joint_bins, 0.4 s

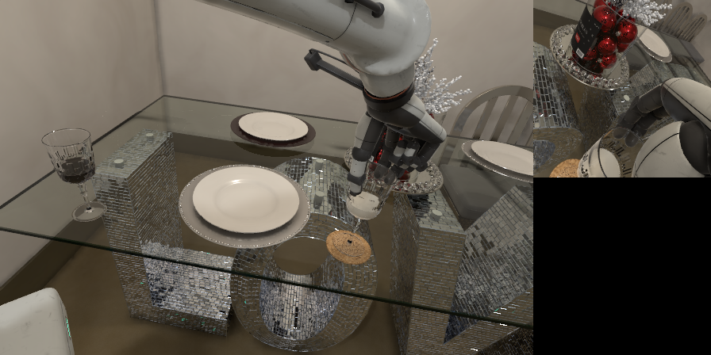R joints 8 14 89 -4 47 -25, 724 -57 957, 0 0 -100, 100 0 0, 66, tips 21 20 177, 33 107 178, 9 107 178, -14 61 80, -31 60 72. Torso joints 351. Camera 260 -301 1251, 53 64 -55, 80 -59 9

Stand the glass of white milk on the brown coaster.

128 128 129 129 127 128 96 128 128 128 128 128 128 128 128 128 128 128 128 128 128 128 128
